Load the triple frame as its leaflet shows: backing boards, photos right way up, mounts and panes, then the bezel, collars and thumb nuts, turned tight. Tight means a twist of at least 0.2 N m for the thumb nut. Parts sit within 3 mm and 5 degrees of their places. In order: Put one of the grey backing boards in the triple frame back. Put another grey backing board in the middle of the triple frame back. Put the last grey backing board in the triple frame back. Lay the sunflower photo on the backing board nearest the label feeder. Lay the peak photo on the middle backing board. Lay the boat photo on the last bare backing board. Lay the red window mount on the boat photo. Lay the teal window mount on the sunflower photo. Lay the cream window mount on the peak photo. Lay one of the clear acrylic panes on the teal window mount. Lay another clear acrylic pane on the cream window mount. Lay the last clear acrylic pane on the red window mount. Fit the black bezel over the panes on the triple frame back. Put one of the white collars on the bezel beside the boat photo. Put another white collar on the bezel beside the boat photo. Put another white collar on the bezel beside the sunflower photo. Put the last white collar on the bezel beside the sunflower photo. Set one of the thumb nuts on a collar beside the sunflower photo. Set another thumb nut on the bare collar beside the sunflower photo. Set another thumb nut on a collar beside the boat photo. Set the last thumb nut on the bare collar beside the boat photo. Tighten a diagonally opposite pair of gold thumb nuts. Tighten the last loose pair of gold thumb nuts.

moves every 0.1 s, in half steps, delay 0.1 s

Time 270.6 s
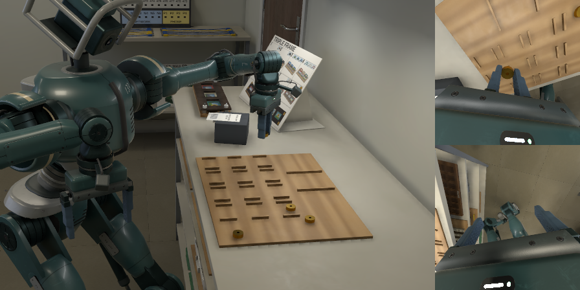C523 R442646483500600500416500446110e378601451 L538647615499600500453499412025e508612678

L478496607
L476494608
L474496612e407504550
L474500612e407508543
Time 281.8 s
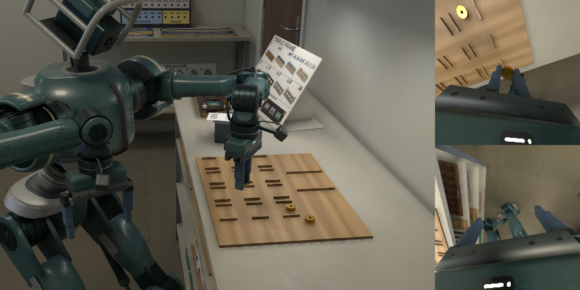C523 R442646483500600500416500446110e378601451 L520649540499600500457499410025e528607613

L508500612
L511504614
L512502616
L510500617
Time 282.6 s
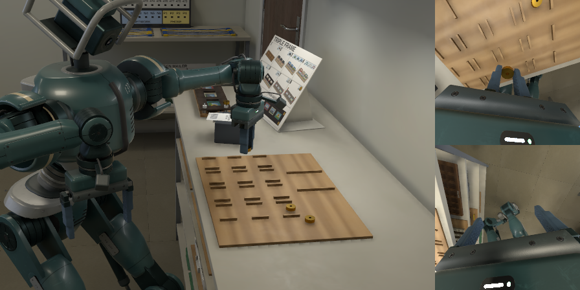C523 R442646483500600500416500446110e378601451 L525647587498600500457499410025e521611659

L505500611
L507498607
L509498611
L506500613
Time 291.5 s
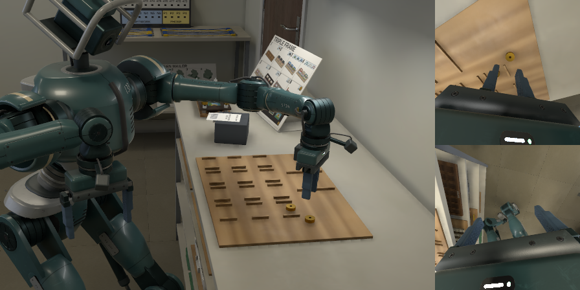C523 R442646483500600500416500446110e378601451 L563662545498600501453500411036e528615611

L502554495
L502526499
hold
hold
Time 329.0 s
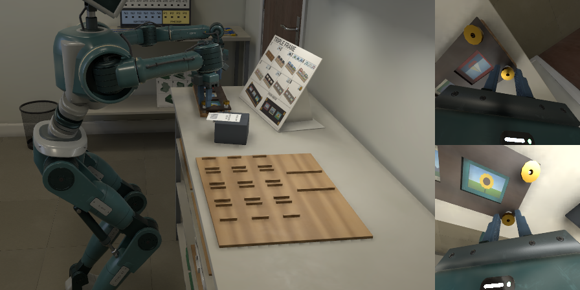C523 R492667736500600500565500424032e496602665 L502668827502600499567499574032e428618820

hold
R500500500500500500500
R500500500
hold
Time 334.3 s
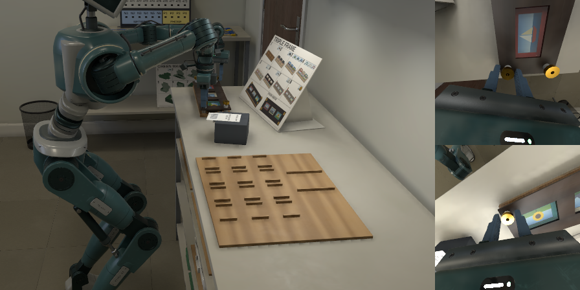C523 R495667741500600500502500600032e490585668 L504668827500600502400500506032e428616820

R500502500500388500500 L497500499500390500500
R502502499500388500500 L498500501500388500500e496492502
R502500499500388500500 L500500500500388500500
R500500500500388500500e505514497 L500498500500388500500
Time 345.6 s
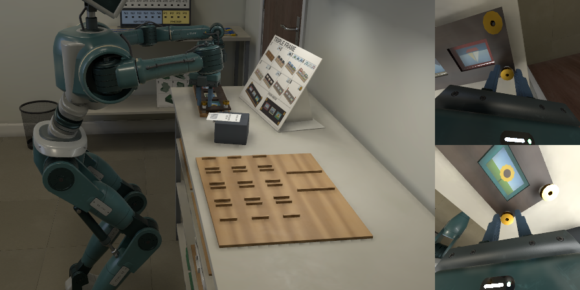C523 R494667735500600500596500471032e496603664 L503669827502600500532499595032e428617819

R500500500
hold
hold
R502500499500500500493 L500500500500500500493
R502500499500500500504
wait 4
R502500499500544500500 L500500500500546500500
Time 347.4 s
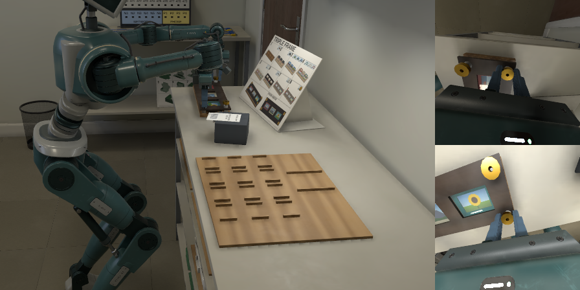C523 R489667736500600501496501400024e496600664 L502669828500600498600500492024e428617820

R500502500500614500500e495482507 L498500501500612500500
R500502500500614500500 L498500501501612502500
R500502500498612501500 L498500501501612502500
R500502500498610501500 L501500502500612500500
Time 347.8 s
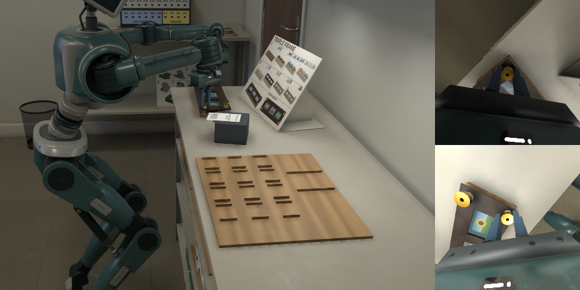C523 R489667739500600501424501435024e495597665 L503669828499600499563500422024e428616820

R500500500500612500500 L501500502500612500500
R500500500500612500500 L501500502500610500500
R500500500500612500500 L501500502500612500500
R500500500500610500500e492478506 L501500502500612500500
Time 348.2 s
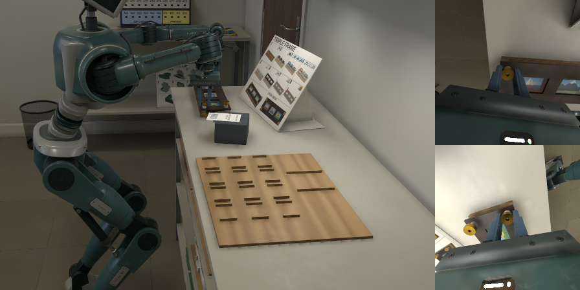C523 R490667742500600500400500509024e494594666 L503669828498600500488500401024e428616820

R500500500500612500500 L501500502500612500500
R500502500500612500500 L501500502500610500500
R500502500500612500500 L501500502500610500500
R500502500500612500500 L501500502500612500500
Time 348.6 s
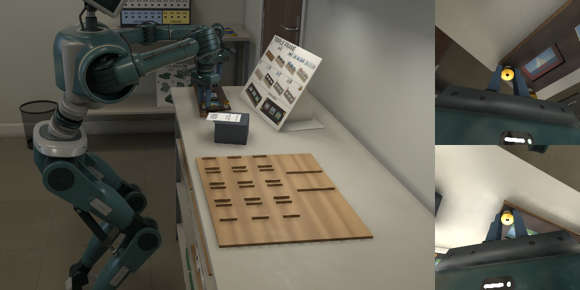C523 R493667742500600500438500578024e493590667 L503669828499600501420500440024e428616820

R499502498500610500500 L501500502500612500500
R499502498500612500500e487474509 L501500502500612500500
R500502500500612500500 L501500502502612499500
R502502499500610500500 L501500502502610499500
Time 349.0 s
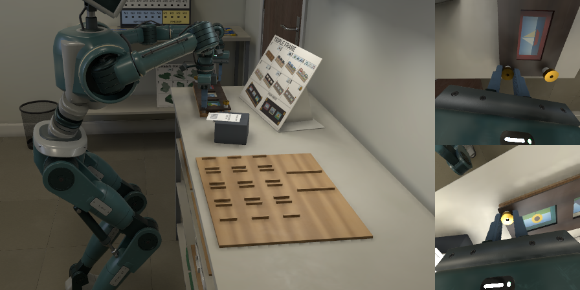C523 R495667741500600500514500599024e491586668 L503669827500600502401500517024e428616820

R501502497500612500500 L501500502500612500500
R501502497500612500500 L501500502500612500500
R501502497498606501514 L500500504500606500514
R501502497498566501508 L500500504500566500508
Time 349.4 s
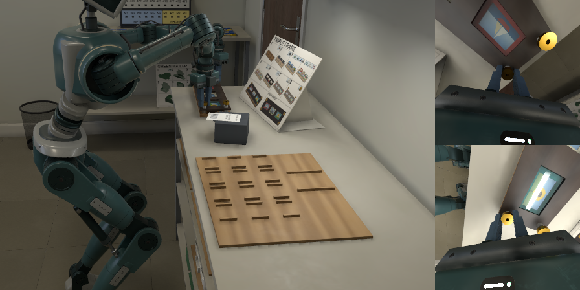C523 R496667738500600500581500559024e488581670 L503669827502600501444500583024e428616820

R502502499500526500500 L500500504500526500500
hold
R500500500 L501500497
hold
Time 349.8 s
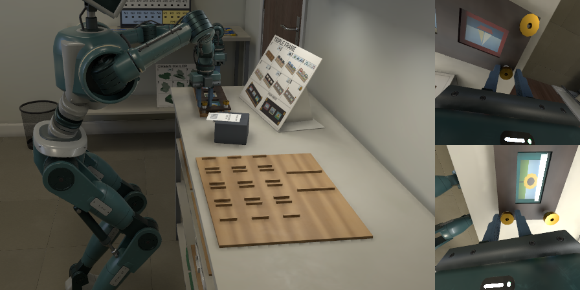C523 R496668737500600500595500532032e487579671 L503669827502600501471500596032e428616820

hold
L500500500
hold
R500500500500492500500 L500500500500492500500
R500500500500456500500 L500500500500454500500
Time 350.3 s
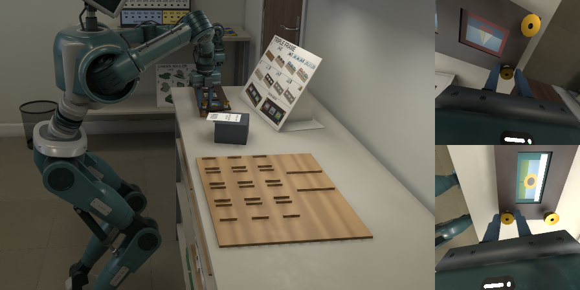C523 R496668737500600500594500533032e487579671 L503669827502600501470500596032e428616820

R498500501500414500500 L500500500500414500500
R498500501500394500500 L499500498500394500500e501494502
R500500500500388500500 L499500498500390500500
R500500500500388500500 L500500500500388500500
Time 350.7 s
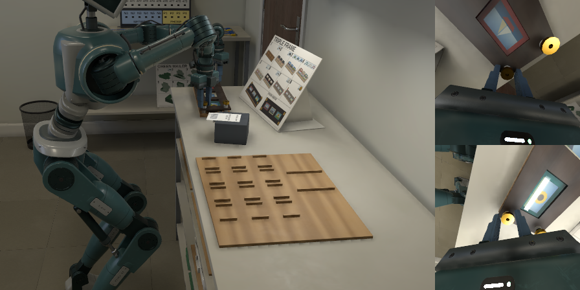C523 R496667739500600500559500580032e489583669 L503669827501600502421500562032e428615820

R503500501500388500500 L498502501500388500500
R501500502500388500500e509518495 L500502500500388500500
R501500502500388500500 L500500500500388500500
R498500501500390500500 L500500500500388500500
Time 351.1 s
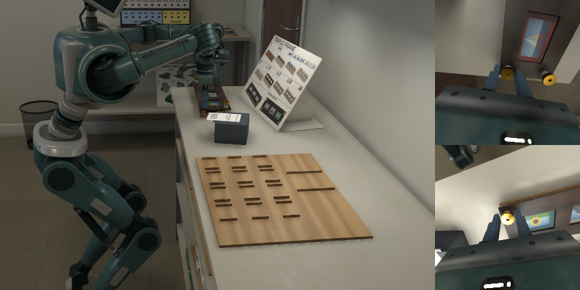C523 R494667741500600500482500598032e492588667 L503669828500600502401500486032e428615820

R499500498500388500500 L500500500500388500500
R499500498500388500500 L500500500500388500500
R500500500500388500500 L499500498500388500500
R500500500500390500500 L500500500500388500500
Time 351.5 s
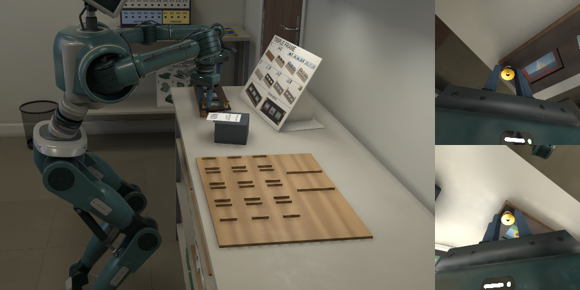C523 R492667742500600500417500555032e493592666 L503669828498600501442500419032e428616820

R499500498500388500500e504510495 L500500500500388500500
R499500498500388500500 L500500500500390500500
R500500500500388500500 L500500500500390500500
R501500502500388500500 L500500500500388500500
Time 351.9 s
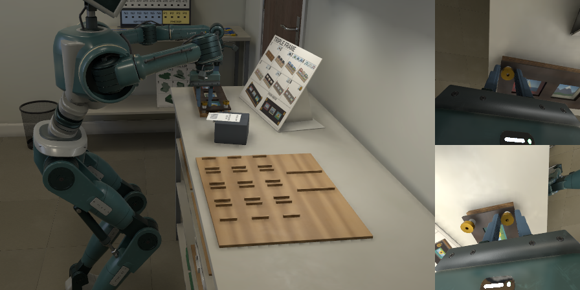C523 R489667740500600500402500478032e494595665 L503669828498600499518500402032e428616820

R500500500500388500500 L500500500500386500500
R500498500500388500500 L500500500500388500500
R500500500500390500500 L500500500500390500500
R500500500500390500500 L500500500500388500500
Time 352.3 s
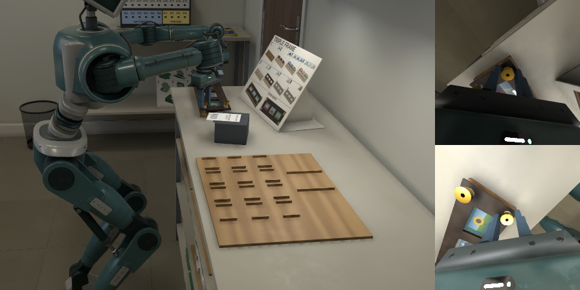C523 R489667738500600500449500414032e496598664 L502669828499600498584500446032e428617820

R500502500500390500500e502508499 L500500500500388500500
R500500500500388500500 L500498500500388500500
R502500499500388500500 L502498499500388500500
R502500499498388501500 L502500499500388500500
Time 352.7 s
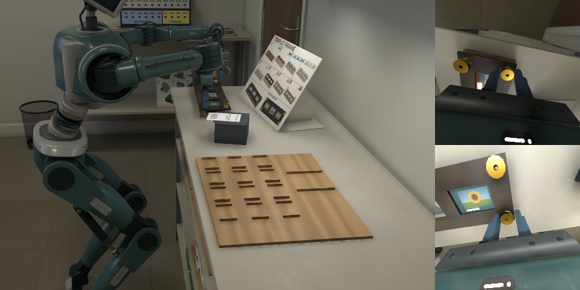C523 R490667735500600501526501404032e496601664 L502669828501600498597499523032e428617820

R500500500498388501500 L502500499500388500500
R498500501500388500500 L500502500500390500500
R500500500500396500500 L500502500500396500500e500498500
R500500500500434500500e499498503 L500500500500434500500
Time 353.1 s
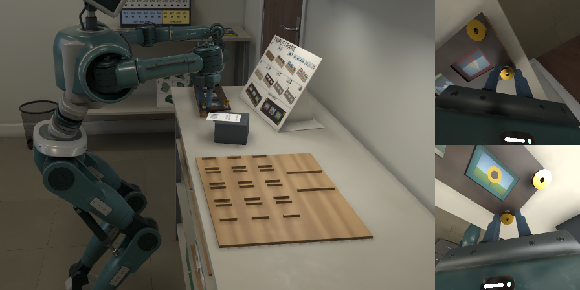C523 R493667735500600500588500452032e497603664 L503669827502600500551499586032e428618819

R500500500500474500500 L501498502500474500500
hold
R500500500500500500487 L500500500500500500487
R500500500
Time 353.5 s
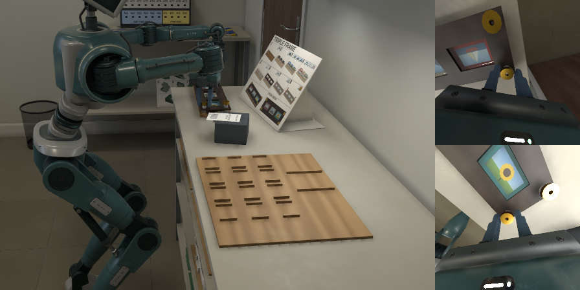C523 R494667735500600500596500471032e496603664 L503669827502600500532499595032e428617819

hold
hold
hold
R502500499500500500493 L499500503500500500493
R502500499500500500504 L499500503500500500504
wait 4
R502500499500546500500 L498500501500544500500
R502500499500590500500 L498500501500590500500
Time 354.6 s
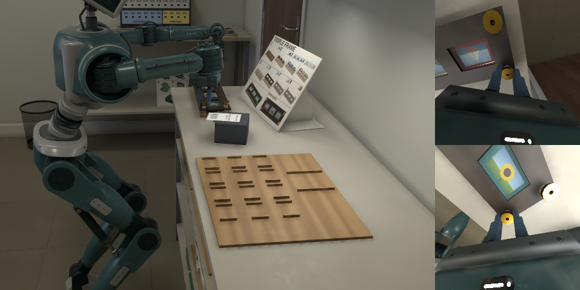C523 R494667735500600500596500471024e496603664 L503669827502600500533499595024e428617819

R502502499500610500500 L499500503500612500500
R503502501500612500500 L499500503500612500500
R503502501500614500500 L499502503500612500500
R503502501500614500500e497488504 L499502503500612500500
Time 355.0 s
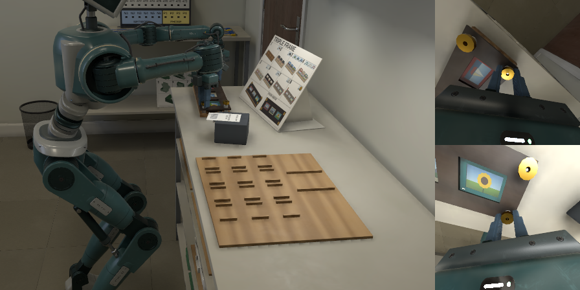C523 R491667735499600500554500416024e496602664 L502669827502600498586499551024e428617820

R503502501500614500500 L499502503500614500500
R503502501500614500500 L499502503500612500500
R504502498500614500500 L499502503502612499500
R504502498500614500500e496484502 L499502503502612499500
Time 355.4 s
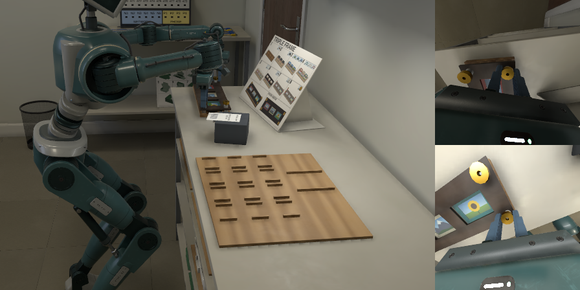C523 R489667737500600501476500403024e496600664 L502669828500600498596499473024e428617820

R504502498500614500500 L499502503500612500500
R504502498497612499500 L499502503500612500500
R503502496498612501500 L499502503502612499500
R503502496500614500500 L499502503502614499500
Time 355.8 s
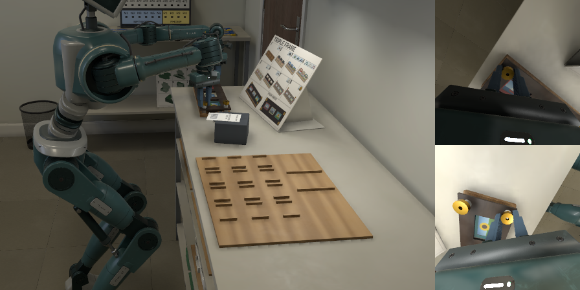C523 R489667740500600501414500450024e495597665 L502669828499600498547499412024e428617820

R503502496500614500500e493476504 L501502502500612500500
R501500497497614499500 L501502502501612502500
R501502497498614501500 L501502502502612499500
R501502497498614501500 L501502502502612499500
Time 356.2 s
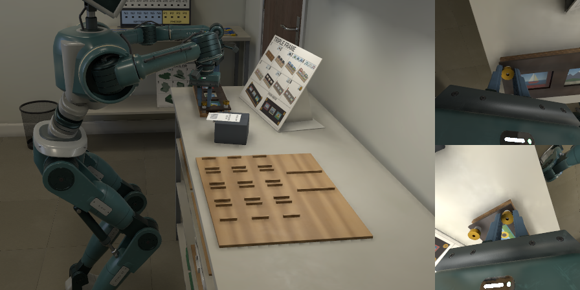C523 R491667742500600501404500528024e494593666 L503669828498600500468499405024e428616820

R499502498498614501500 L501502502500612500500
R499502498498612501500 L500502500501612502500
R499502498498612501500 L500500500500612500500
R499502498498612501500 L500500500500612500500
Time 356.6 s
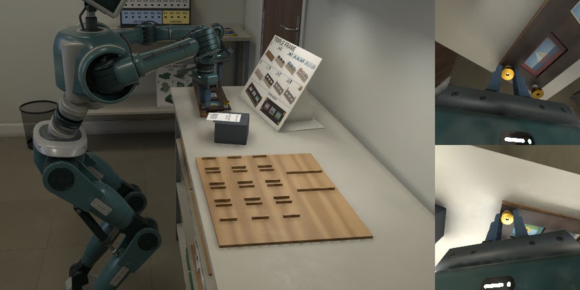C523 R494667742500600500455500589024e493590667 L503669828499600502409500458024e428616820

R499502498500612500500 L500500500500612500500
R499502498500610500500e486474512 L500500500500612500500
R497502499500612500500 L500500500500612500500
R497502499498612501500 L499500498500612500500
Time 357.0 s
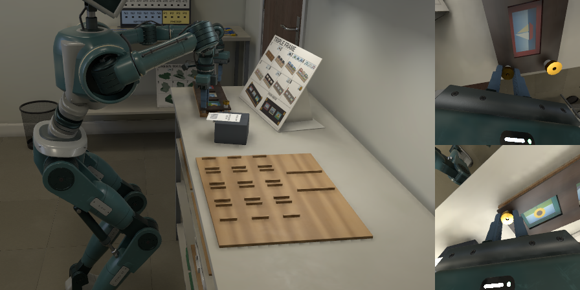C523 R496667740500600500533500594024e491585668 L503669827501600502407500536024e428616820

R498500501498612501500 L499500498500612500500
R498500501500604500514 L500500500500604500514
R498500501500568500508 L500500500500568500508
R500500500
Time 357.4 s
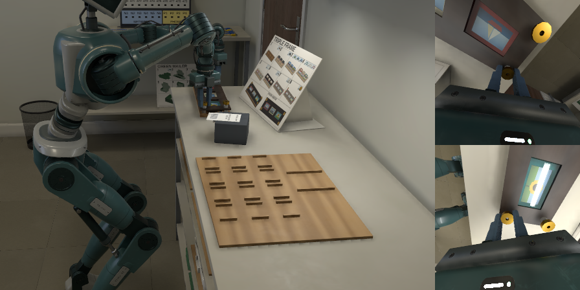C523 R496667737500600500590500543025e487580671 L503669827502600501460500591024e428616820

R503500501500504500500 L500500500
hold
hold
hold
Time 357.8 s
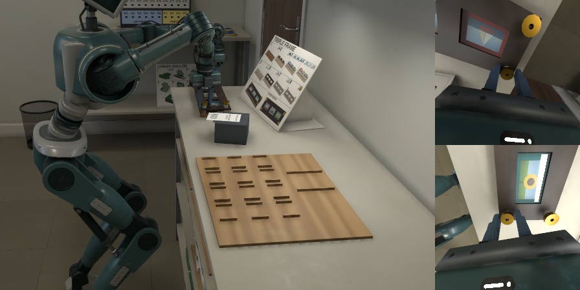C523 R496668737500600500595500532032e487580671 L503669827502600501471500596032e428616820

R498500501500454500500 L500500500500456500500
R498500501500410500500 L500500500500410500500e498494501
R499500498500390500500 L500500500500390500500
R502500499500388500500 L500500500500388500500
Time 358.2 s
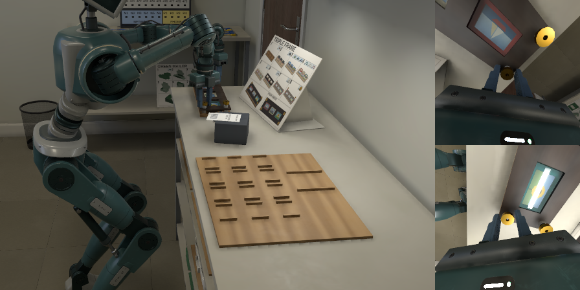C523 R496668738500600500574500567032e488582670 L503669827502600501435500576032e428616820

R500500500500390500500 L500500500500390500500
R500500500500388500500 L500500500500388500500
R500500500500388500500 L502500499500388500500
R500502500500388500500 L500500500500388500500
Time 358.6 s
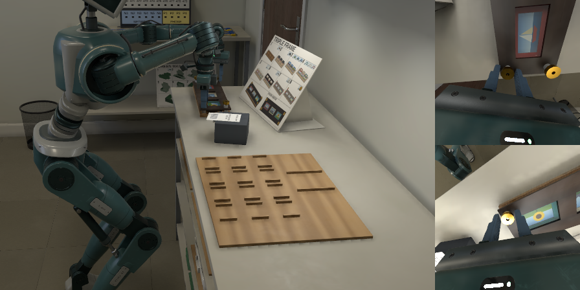C523 R495667741500600500502500600032e491587668 L504669827500600502400500506032e428615820

R501500502500388500500e507516496 L500500500500388500500
R500500500500390500500 L500500500500388500500
R500498500500388500500 L500500500500388500500
R499500498500388500500 L500500500500390500500
